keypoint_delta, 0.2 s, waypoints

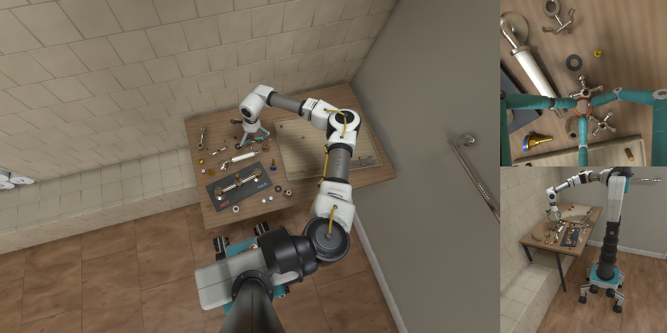R 3 1066 551, 1 100 -1, 57 0 82, 27, tips 0 -18 166, 18 9 167, -18 10 167. Base. Camera 1865, 0 93 36, 100 0 0

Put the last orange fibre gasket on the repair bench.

R494516541508501514490501488t500502499i496498498m504499499 B500500500
